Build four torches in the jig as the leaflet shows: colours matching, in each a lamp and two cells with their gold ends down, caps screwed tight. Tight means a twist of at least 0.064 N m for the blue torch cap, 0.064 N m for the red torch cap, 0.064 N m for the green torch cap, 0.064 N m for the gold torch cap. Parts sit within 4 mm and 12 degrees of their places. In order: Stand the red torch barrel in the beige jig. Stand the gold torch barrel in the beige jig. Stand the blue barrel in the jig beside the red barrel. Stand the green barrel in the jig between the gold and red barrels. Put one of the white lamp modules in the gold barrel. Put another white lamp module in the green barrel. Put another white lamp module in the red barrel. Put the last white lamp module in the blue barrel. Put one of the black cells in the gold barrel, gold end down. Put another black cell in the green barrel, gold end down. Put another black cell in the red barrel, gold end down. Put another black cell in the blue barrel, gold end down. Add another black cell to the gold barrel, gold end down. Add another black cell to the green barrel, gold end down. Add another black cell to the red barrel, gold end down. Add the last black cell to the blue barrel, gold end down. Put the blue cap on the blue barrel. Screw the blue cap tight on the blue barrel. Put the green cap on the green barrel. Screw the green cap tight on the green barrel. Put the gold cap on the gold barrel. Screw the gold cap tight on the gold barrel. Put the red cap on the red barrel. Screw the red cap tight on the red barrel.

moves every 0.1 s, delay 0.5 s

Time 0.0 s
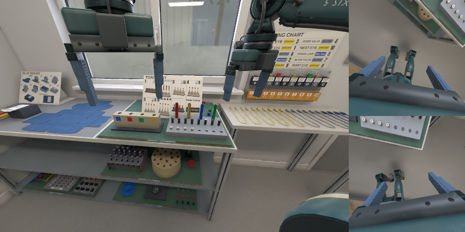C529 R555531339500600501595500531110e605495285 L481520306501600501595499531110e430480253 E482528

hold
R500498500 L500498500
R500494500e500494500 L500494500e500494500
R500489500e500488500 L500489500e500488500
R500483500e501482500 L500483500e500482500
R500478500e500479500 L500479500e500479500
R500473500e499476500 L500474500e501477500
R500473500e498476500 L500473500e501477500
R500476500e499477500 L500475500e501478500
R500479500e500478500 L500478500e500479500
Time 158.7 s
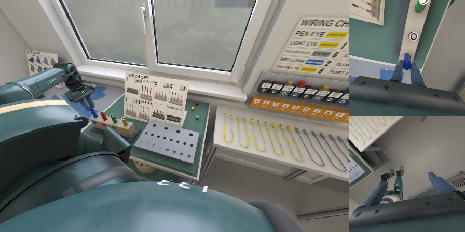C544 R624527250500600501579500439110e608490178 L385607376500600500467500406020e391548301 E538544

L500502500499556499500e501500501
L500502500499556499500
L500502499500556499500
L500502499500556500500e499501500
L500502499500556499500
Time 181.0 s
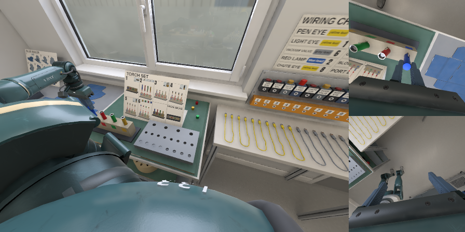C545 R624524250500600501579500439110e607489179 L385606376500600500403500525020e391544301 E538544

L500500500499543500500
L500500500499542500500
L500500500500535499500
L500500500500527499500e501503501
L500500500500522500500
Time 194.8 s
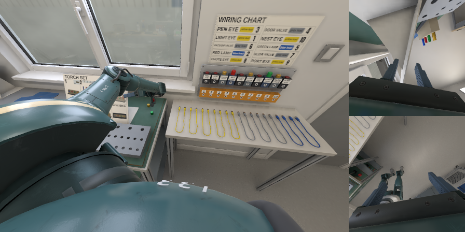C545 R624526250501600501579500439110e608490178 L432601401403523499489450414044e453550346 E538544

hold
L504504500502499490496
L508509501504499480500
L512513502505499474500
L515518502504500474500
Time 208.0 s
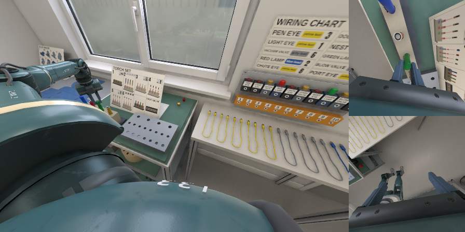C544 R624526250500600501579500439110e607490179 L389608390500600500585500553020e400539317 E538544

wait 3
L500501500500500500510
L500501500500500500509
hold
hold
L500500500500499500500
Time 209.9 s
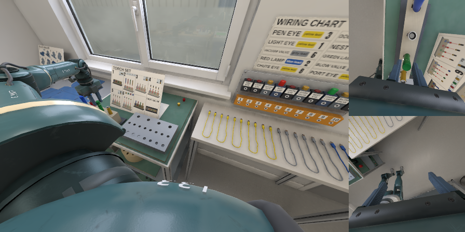C545 R624526250500600501579500439110e608490178 L389608390500600500534500594029e400539317 E538544

L500500500500443501500
L500500500500443501500
L500500500500443501500
L500500500501442501500
L500500500501443500500
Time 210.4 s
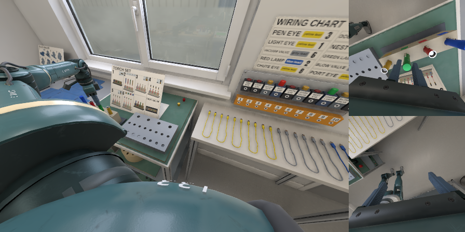C544 R624526250500600501579500439110e608490178 L389608390500600500437500578029e400539317 E538544

L500500500500443500500
L499500500500442500500
L500500500500442501500
L500500500500443501500
L500500500500443500500
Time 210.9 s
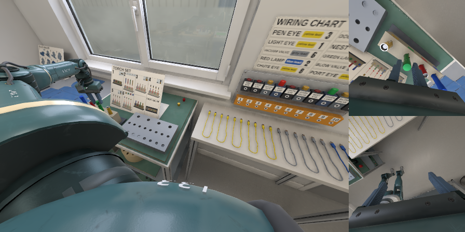C545 R624526250500600501579500439110e608490178 L389608390500600500403500476029e400538317 E538544

L500500500500443500500e499503499
L500500500500443501500
L500500500500443501500
L500500500500443501500
L500500500501443500500
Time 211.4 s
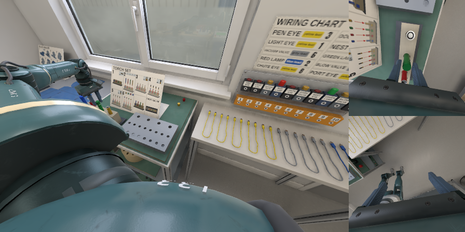C545 R624526250500600501579500439110e608490178 L389608390500600500471500404029e400538317 E538544

L500500500501443500500
L500500500500444500500
L500500500500461500500
L500500500500483500500
hold
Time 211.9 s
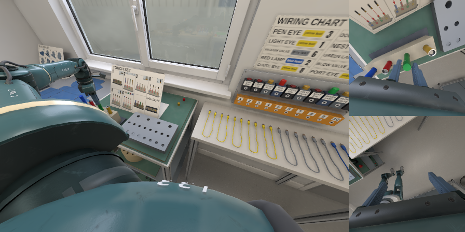C545 R624525250500600501579500439110e607489179 L389607390500600500559500419029e400538317 E538544

L500500500500500500487
hold
hold
hold
hold
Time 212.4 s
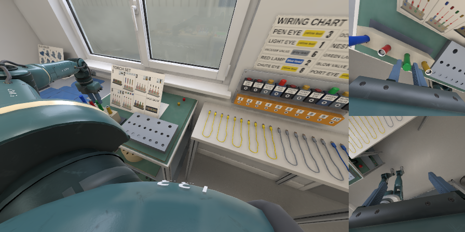C545 R624525250500600501579500439110e607489179 L389607390500600500598500482029e400538317 E538544

L500500500500500500495
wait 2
L500500500500523500500
L500500500500546500500
L500500500499557500500
L500500500499557500500
L500500500500557499500
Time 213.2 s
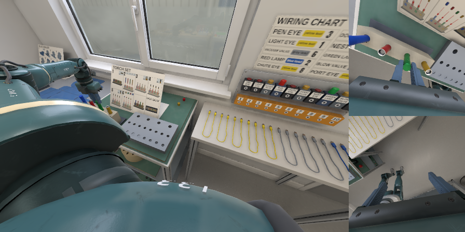C545 R624525250500600501579500439110e607489179 L389607390500600500598500482020e400538317 E538544

L500500500500557499500
L500500500499557500500
L500500500499555500500
L500500499500542500500
L499500499500528500500
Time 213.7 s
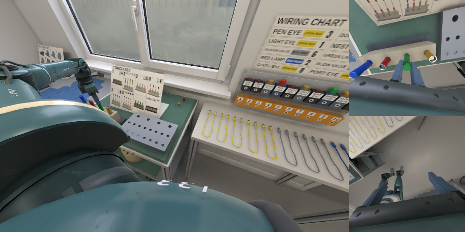C545 R624525250500600501579500439110e607489179 L389607390500600500553500415020e400538317 E538544

L499500499499520500500
L499500500499519500500
L500500500499519500500
L500500499500521500500
L500500499500534500500
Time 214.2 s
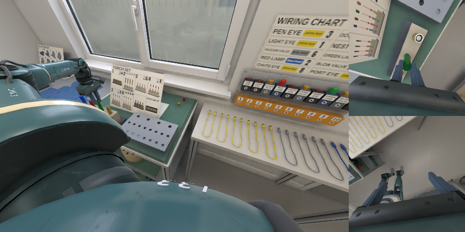C545 R624525250500600501579500439110e607489179 L389607390500600501468501405020e400537317 E538544

L500500499499548500500
L500500500499555500500
L499500500499556500500
L499500500499557500500
L500500500500557500500
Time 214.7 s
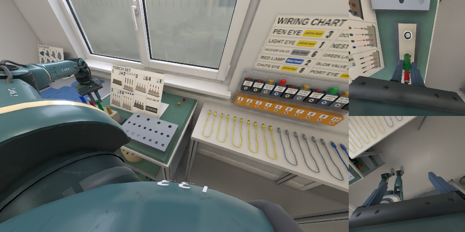C545 R624525250500600501579500439110e607489179 L389607390500600501435501424020e400537317 E538544

L500500499500557500500
L500500499499558500500
L499500500499558500500
L499500500499557500500
L499500500499557500500
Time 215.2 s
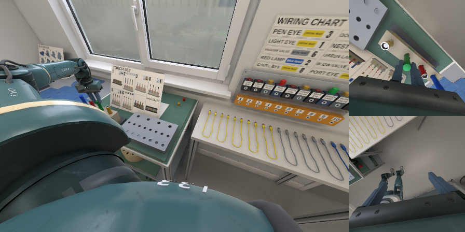C545 R624525250500600501579500439110e607489179 L389607390500600500401500512020e400537317 E538544

L500500500500557500500
L500499500500557500500
L500499500500557500500
L499499500499557500500e499504500
L499500500499557500500
